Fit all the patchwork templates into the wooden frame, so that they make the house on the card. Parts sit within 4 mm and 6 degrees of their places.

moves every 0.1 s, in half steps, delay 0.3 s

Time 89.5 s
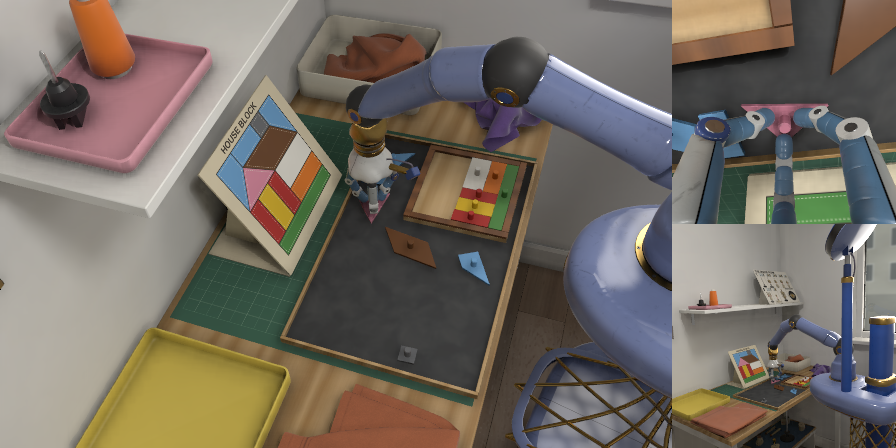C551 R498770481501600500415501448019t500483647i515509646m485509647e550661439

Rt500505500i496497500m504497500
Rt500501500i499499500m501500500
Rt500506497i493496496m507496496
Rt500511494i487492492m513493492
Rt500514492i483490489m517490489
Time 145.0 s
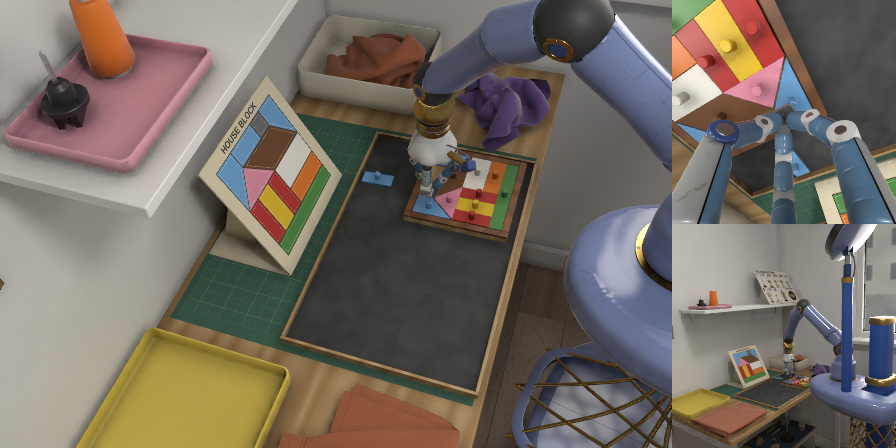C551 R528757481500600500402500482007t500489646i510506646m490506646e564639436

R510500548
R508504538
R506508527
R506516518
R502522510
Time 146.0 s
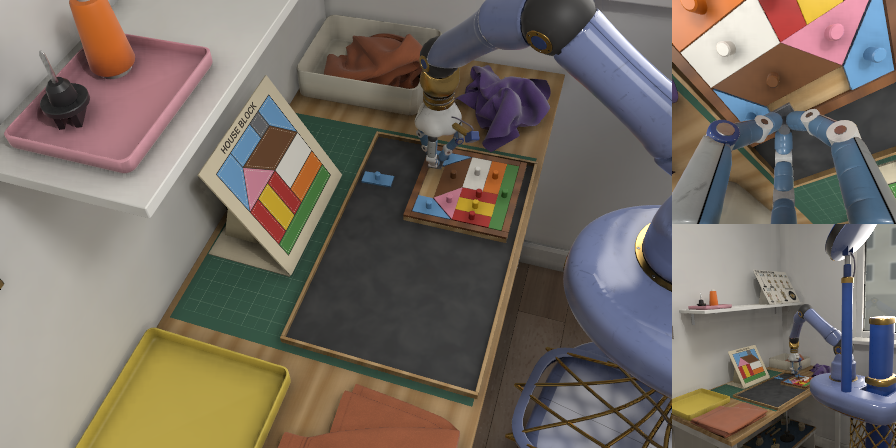C551 R532763500501600500401501483007t500489646i510505646m490506646e564647447

hold
hold
R501500498500504500500
R503504499
R502504501500504500500
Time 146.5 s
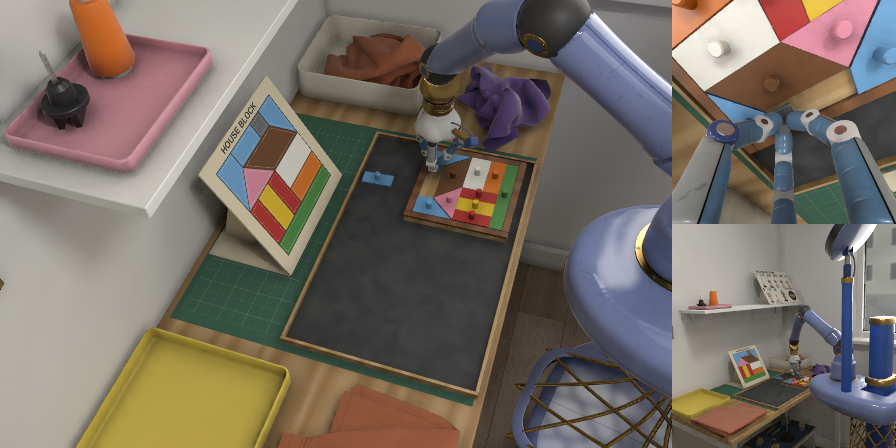C551 R532765501500600500401500483007t500489646i510505646m490506646e563648448

R500504500i483492490
R500506500
R500508500
R499504502
R501502503
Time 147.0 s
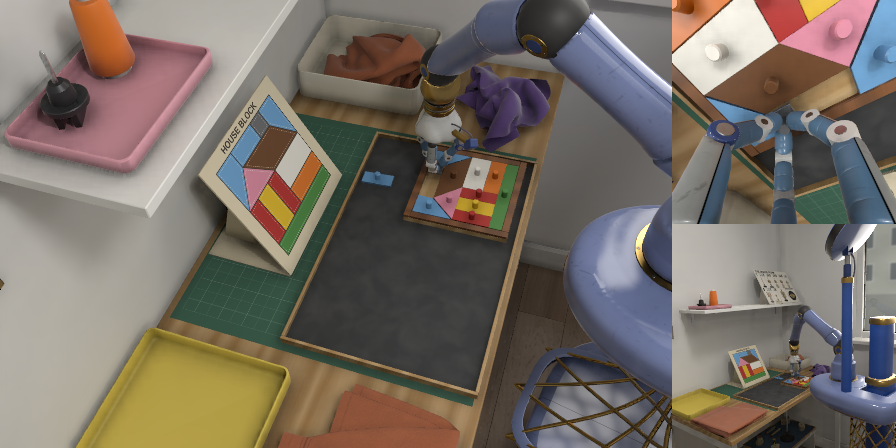C551 R532766500500600500401500486007t500489646i510506646m490506646e563648448

R501502503
hold
hold
R502500501
hold
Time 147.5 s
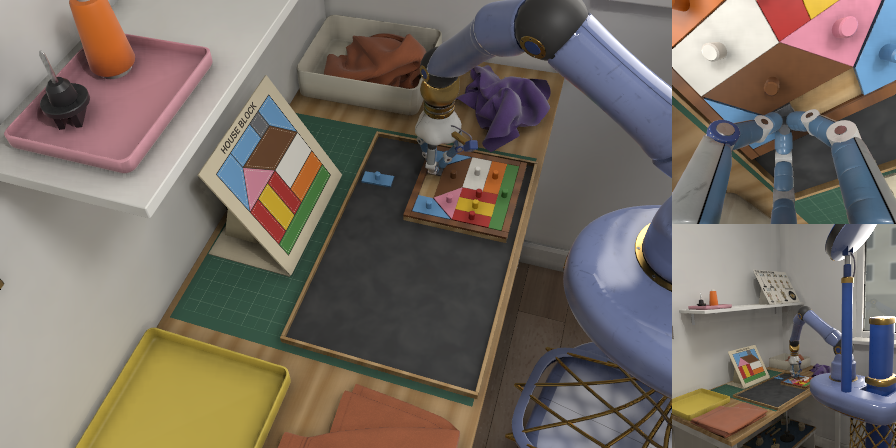C551 R532767501500600500401500486007t500489646i510506646m490506646e563649449

hold
Rt500508496i487494493m512494493
R500500500t500503499i496498498m504498498
Rt500499500i501500500m499500500
Rt500499500i501501500m499501500
Rt500498500i501501500m499501500
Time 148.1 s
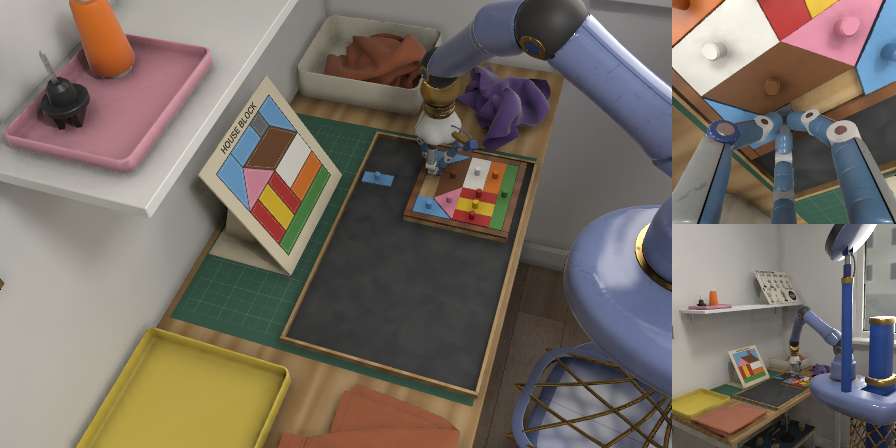C551 R533767501500600500401500486007t500489646i510506646m490506646e563649449

Rt500498500i502501500m498501500
Rt500497500i503502500m497502500
hold
Rt500497500
hold
Rt500498500
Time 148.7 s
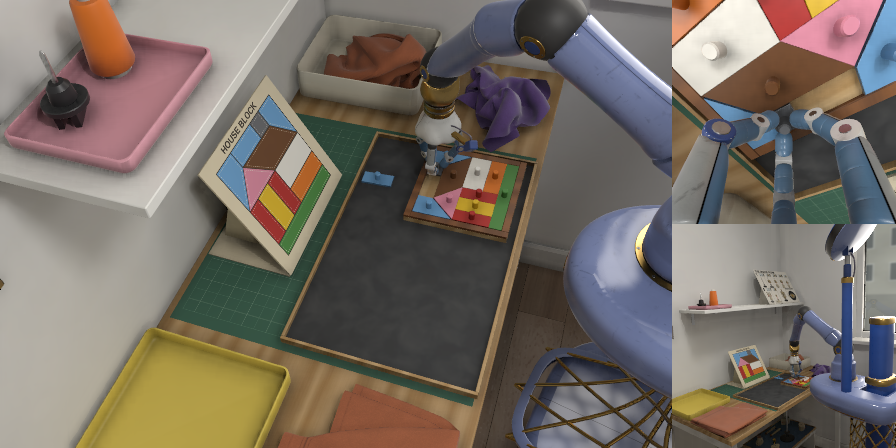C551 R533767501500600500401500486016t500485646i514508647m486508646e563649449

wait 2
R500492500
R500484500
R501476498
R500470500
R497468501500504500500
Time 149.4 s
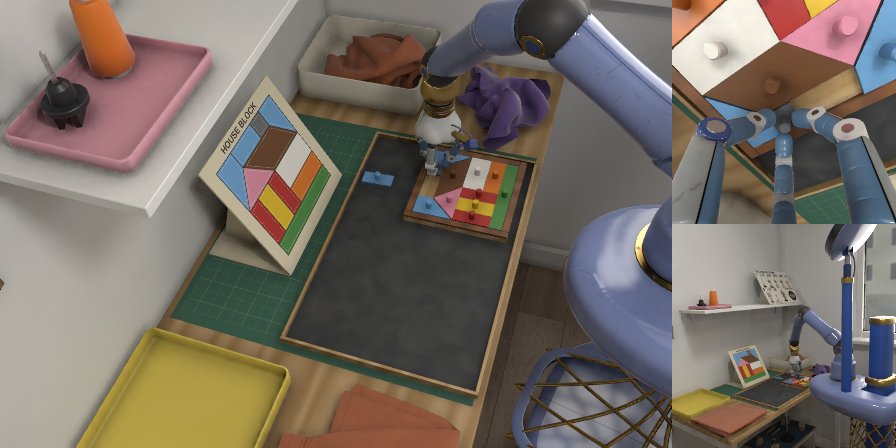C551 R533766501500600500401500486019t500482646i515509647m485509646e563648448

R491470501500508500500
R485474500500512500500
R481482498498516499500
R477492499500520500500
R473498497500524500500
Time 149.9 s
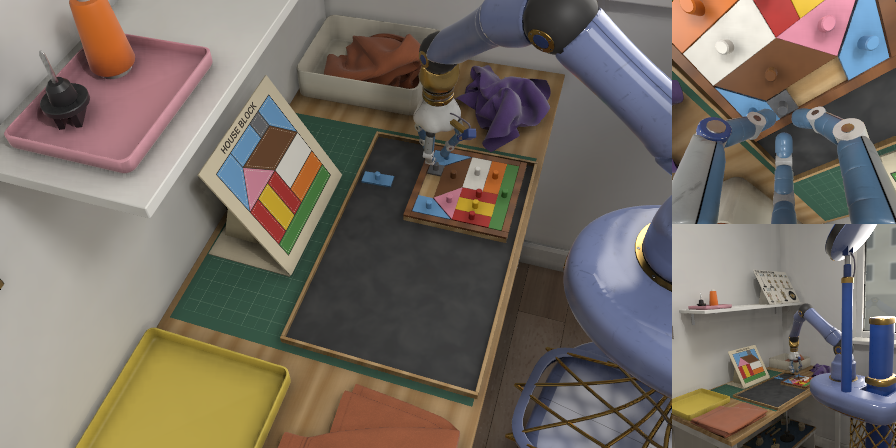C551 R531758501500600500400500492019t500482646i515509647m485509646e564645446

R468498497500528500500
R468498499500530500500e477520488
R466500498500530500500e475522487
R464502498500532500500
R464502498500534500500
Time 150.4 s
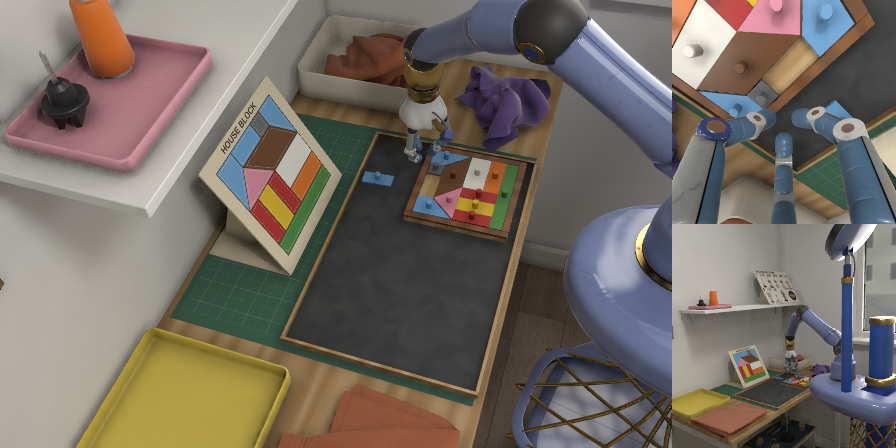C551 R523757500501600499401501515019t500482646i515509647m485509646e560649443

R464500498502534501500
R462500497501532503500
R463500500499532502500
R466500498500530500500
R467500497500528500500
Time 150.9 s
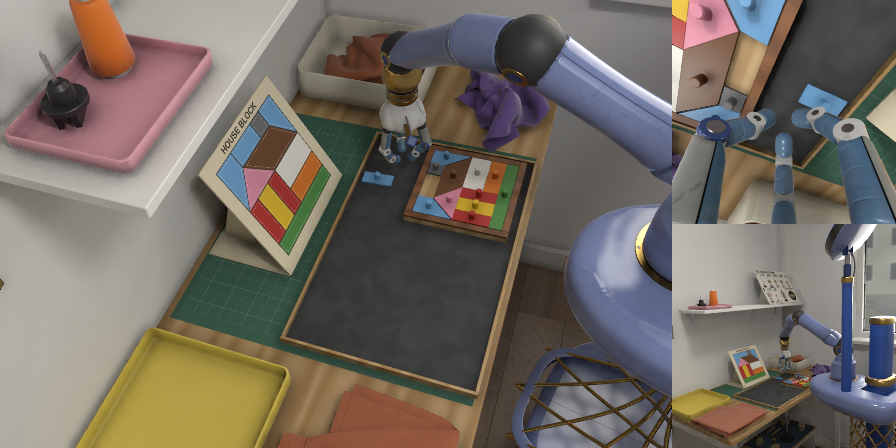C551 R513757499500600500411500546019t500482646i515509647m485509646e554655441

R470500498502526501500
R476502501502524501500
R478504500499520502500
R483506499499516502500
R489506500500512500500
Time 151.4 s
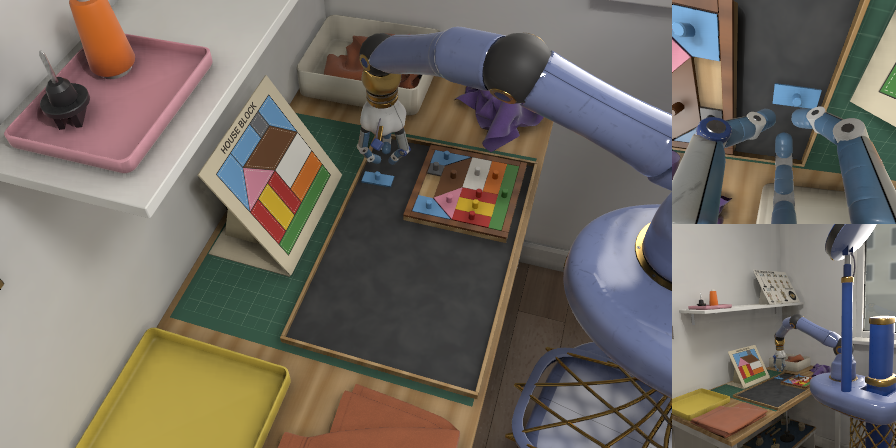C551 R505757499501600500426501567019t500482646i515509647m485509646e551662441

R494502499500506500500
R496500500
hold
hold
R502504501t500498500i502501500m498501500
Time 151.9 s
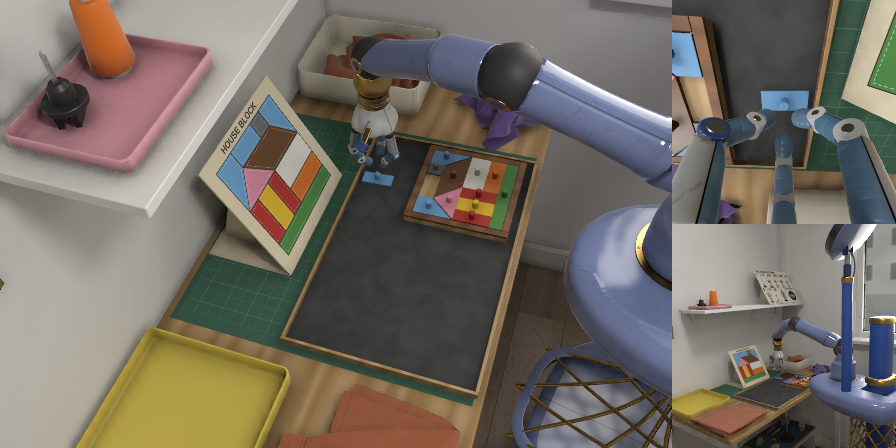C551 R502758498500600499433501574019t500482646i515509647m485509646e550665441

R502510501
R503518499
R501524498
R500530500
R501532503
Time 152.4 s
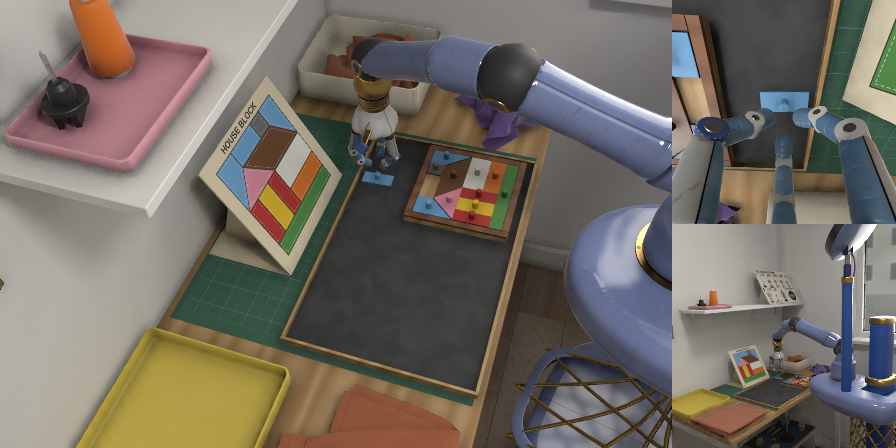C551 R502761498500600499433501574023t500481646i517510647m483510646e549666442

R502530501
R500524500
R500518500
R500514500
hold
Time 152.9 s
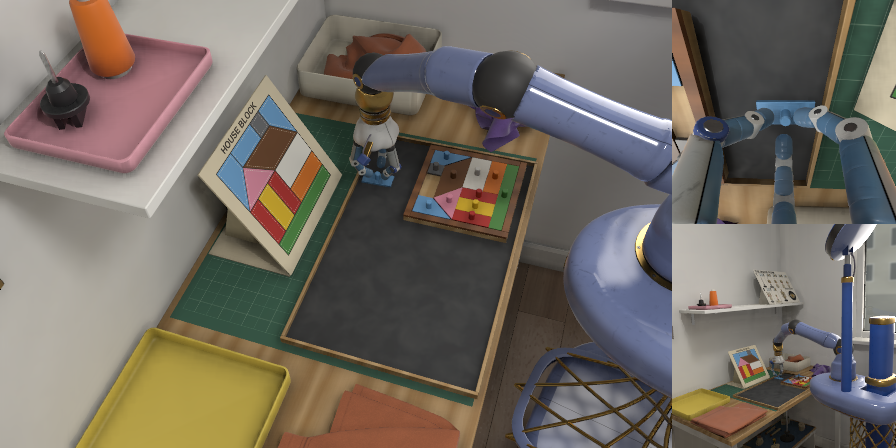C551 R502769499500600499433501574023t500480646i517510647m483510647e548670443

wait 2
R500500500
Rt500502500i497498500m502499500
Rt500504500i495497500m504498500
Rt500504500
Rt500504500i495497500m504498500
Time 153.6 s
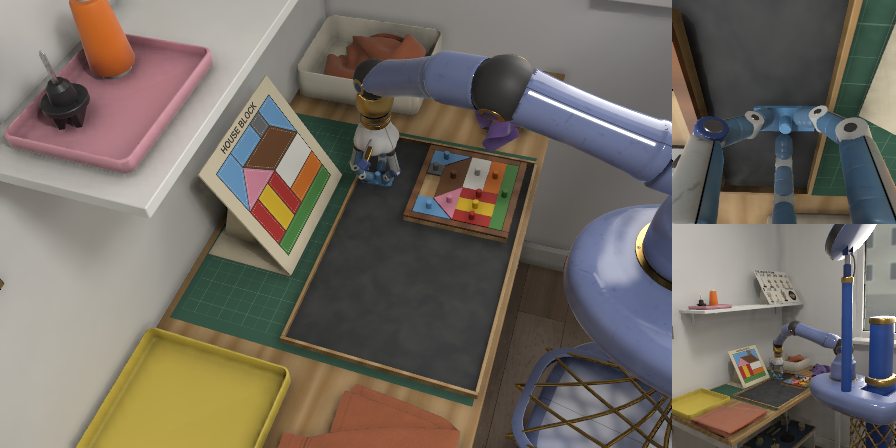C551 R502771499500600499433501574023t500481646i517510647m483510647e548671443

Rt500504500i495497500m504497500
Rt500504500i495497500m504497500
Rt500504500m505497500
Rt500502499i495498497m504498498
Rt500507496i489494493m510495494
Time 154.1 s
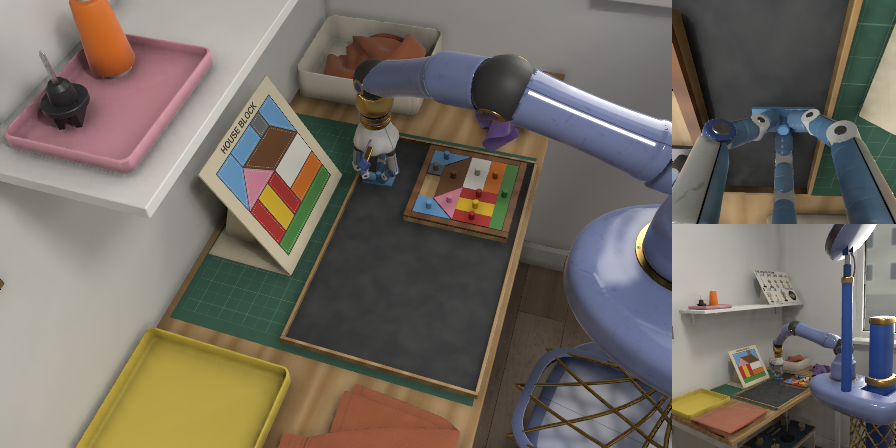C551 R502771499500600499433501574010t500487647i510506648m488507647e548671443

Rt500511493i484491489m516491489
Rt500512493i483491489m517491489
Rm516491490
Ri484491490
hold
hold
